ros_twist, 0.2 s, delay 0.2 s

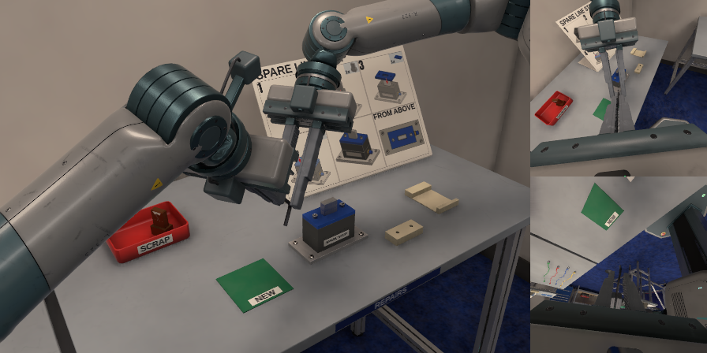R 496 -112 208, -19 69 -70, -97 -26 0, 20. L 483 -69 244, 18 -68 -71, -97 -26 0, 4. Base. Camera 122 359 586, 57 -65 -49, -77 -64 -5

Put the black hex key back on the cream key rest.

right_twist: {linear: {x: 0.002, y: -0.001, z: 0.004}, angular: {x: 0.00, y: 0.00, z: 0.00}}
right_gripper: {position: 0.020}
left_twist: {linear: {x: 0.005, y: -0.001, z: 0.001}, angular: {x: 0.34, y: -1.30, z: -1.36}}
left_gripper: {position: 0.000}
cmd_vel: {linear: {x: 0.000, y: 0.000}, angular: {z: 0.00}}
